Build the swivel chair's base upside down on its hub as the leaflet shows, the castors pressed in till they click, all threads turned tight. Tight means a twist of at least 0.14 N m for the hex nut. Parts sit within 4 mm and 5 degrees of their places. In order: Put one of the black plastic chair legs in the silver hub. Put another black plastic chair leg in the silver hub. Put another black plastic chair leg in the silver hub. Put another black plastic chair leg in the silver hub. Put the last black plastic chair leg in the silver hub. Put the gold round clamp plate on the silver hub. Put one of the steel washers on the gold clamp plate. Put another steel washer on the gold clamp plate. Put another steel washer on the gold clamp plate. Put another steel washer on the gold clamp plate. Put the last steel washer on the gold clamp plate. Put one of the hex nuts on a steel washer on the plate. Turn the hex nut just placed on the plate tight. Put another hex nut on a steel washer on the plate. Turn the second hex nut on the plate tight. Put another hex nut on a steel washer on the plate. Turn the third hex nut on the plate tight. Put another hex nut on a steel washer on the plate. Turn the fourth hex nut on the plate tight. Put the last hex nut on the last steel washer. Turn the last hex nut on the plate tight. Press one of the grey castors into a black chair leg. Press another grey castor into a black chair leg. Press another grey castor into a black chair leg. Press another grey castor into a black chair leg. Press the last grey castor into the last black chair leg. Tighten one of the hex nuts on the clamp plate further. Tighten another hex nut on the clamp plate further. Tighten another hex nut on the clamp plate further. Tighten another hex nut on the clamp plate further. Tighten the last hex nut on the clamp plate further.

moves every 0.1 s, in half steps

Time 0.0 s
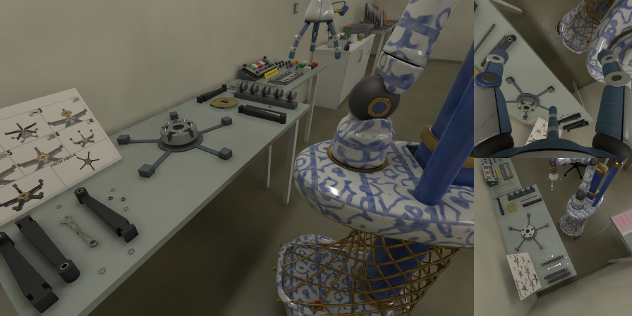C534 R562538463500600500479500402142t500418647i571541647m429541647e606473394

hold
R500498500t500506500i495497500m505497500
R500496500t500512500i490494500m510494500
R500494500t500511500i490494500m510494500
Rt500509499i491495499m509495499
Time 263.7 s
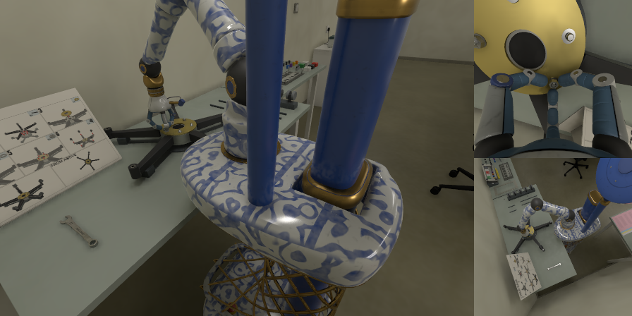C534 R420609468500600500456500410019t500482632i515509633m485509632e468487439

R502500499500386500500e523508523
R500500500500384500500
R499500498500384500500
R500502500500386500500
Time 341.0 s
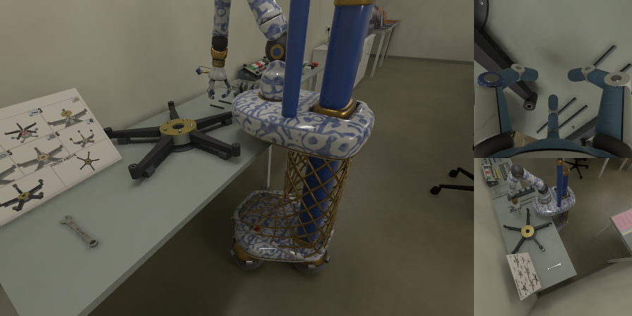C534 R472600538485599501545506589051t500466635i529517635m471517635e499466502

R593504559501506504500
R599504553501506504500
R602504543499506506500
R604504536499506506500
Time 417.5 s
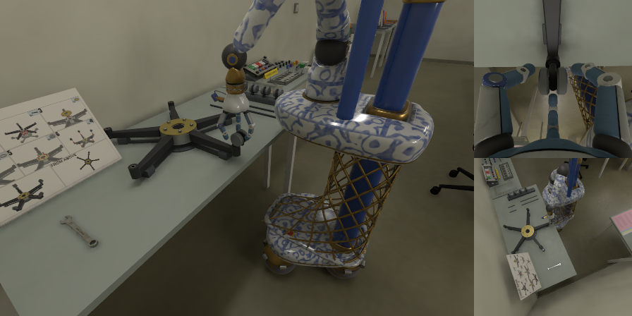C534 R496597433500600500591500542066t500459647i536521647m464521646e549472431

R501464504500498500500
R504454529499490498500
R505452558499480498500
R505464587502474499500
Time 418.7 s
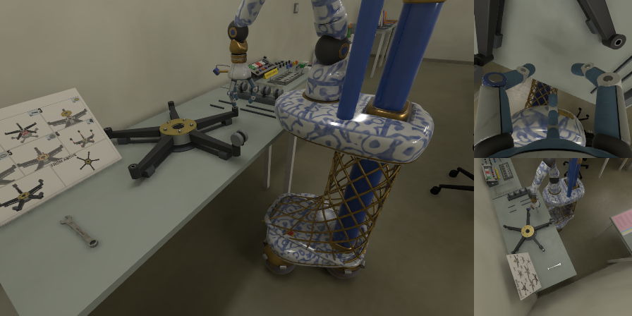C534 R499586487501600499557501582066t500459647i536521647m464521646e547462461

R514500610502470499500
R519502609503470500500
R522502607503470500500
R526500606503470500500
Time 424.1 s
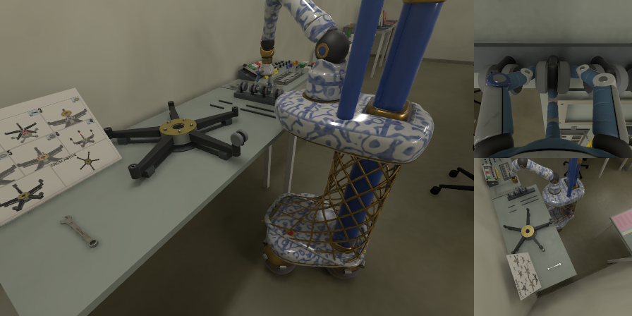C534 R537611588500600500457500590036t500467645i528516645m488507645e542490531

Rt500538479i455474465m539478459
Ri456474466m538479462
Rt500536480
hold
Ri457473465
R499496498
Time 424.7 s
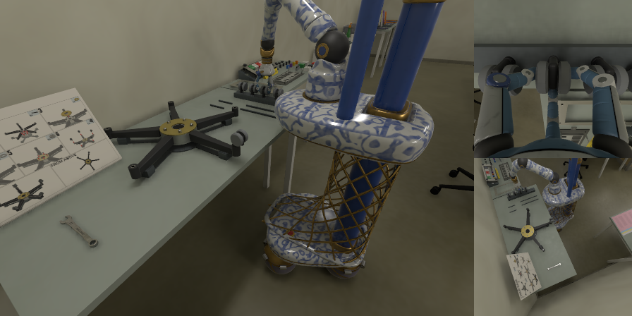C534 R537612588500600500457500590034t500469645i527517645m489507644e542490531

R499482498
R498464497
R492444486500502500500
R483434473500504500500
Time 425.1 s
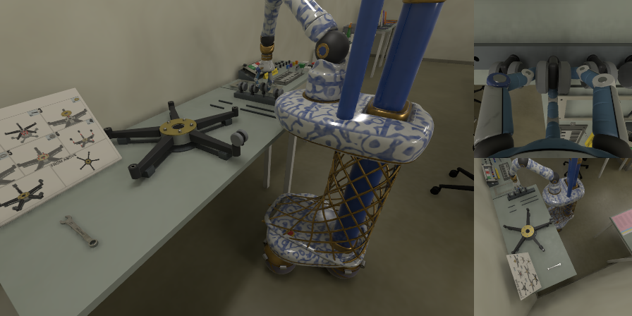C534 R537607588500600500457500590034t500469645i527517645m489507644e543486528

R468438452500508500500
R456452431500512500500
R449464421500512500500e479462432
R445470416497512500500
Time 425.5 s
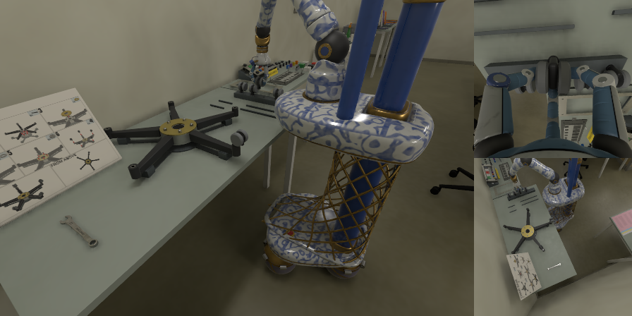C534 R529595576500600501463499593034t500469645i527517645m489507644e540476514

R445476416497512500500i457472465m537479463
R447478415497512500500
R446480413498510501500
R444482415500510500500
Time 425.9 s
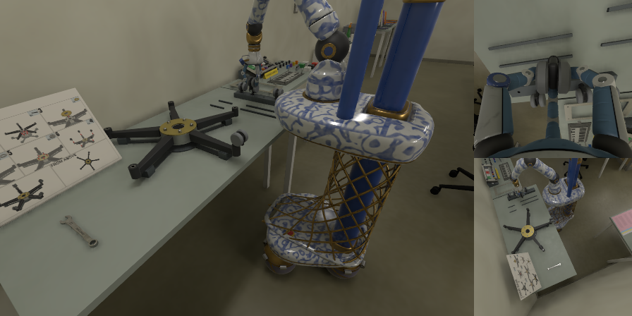C534 R516589556500600500472500596034t500469645i527517645m489507644e538470501

R445484416500512500500
R444484415497512500500
R444488415498512501500i457472465m537480464
R445496416498510501500
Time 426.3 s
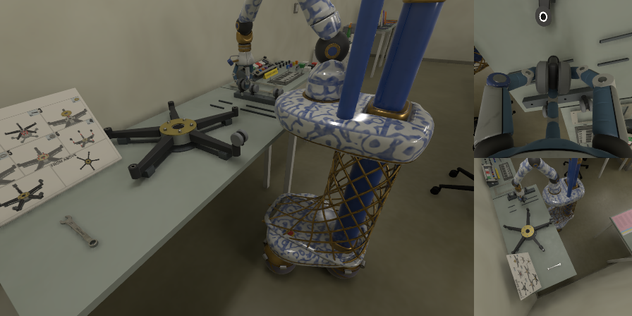C534 R505586538501600500480500598034t500469645i527517645m489507644e538467489

R453510428498510501500
R463522445500508500500
R479528471500506500500
R492528489
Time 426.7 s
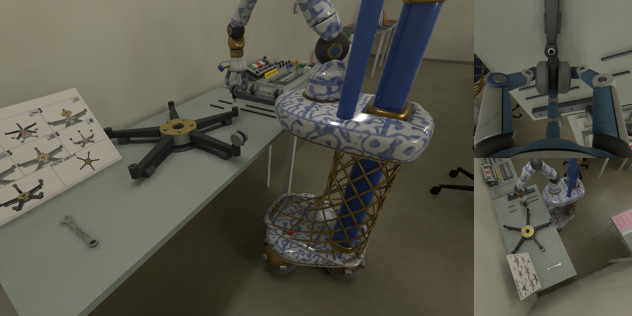C534 R497590526501600501486500599034t500469645i527517645m489507644e534468483

R500518500
hold
hold
R502498499i457471464m537480465
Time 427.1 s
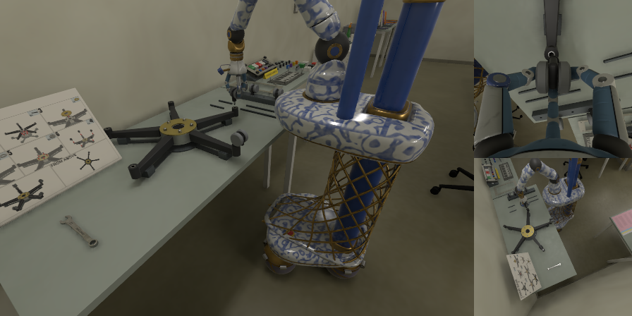C534 R497593526500600500486500599034t500469645i527516645m489507644e533469484

R502500499498500501500
R503504500497500502500
R506506501496500505500
R506508501495498506500
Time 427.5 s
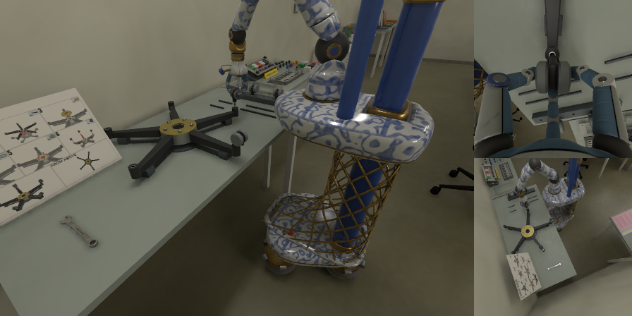C534 R497594526498600498486502599034t500469645i527516645m489507644e533469486

R504508499493498507500
R504510499495500506500m536480466
R504510499
R502510499498500501500
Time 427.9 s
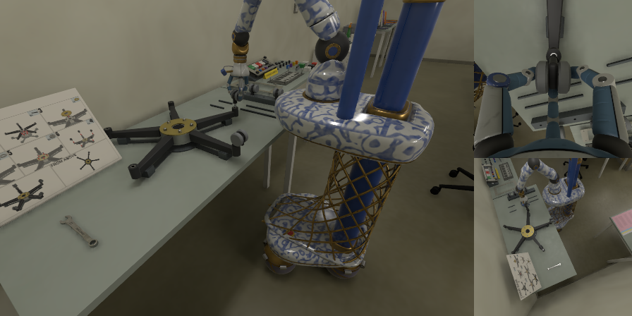C534 R498596526495600495486504599034t500469645i527516645m489507644e534469489

R500510500
R501510502
R500512500
R500512500
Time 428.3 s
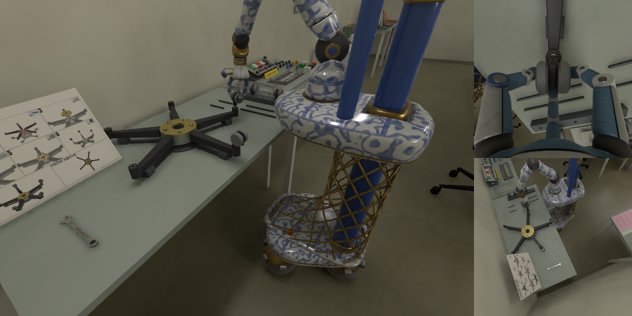C534 R498599526494600494486505599034t500469645i527516645m489507644e533470490

R500510500
R502510499
R502510499m536480468
R501512502
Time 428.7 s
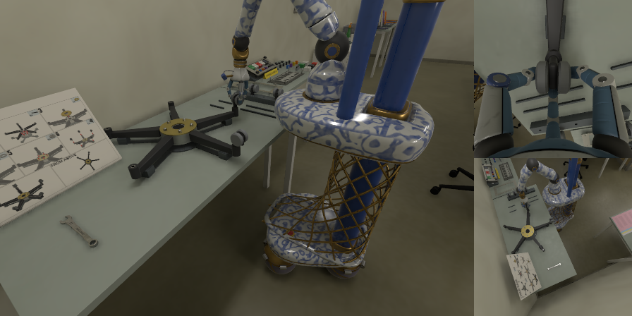C534 R498601526494600494486505599034t500469645i527516645m489507644e532472491

R501512502
R500510500
R500514500
R500518500
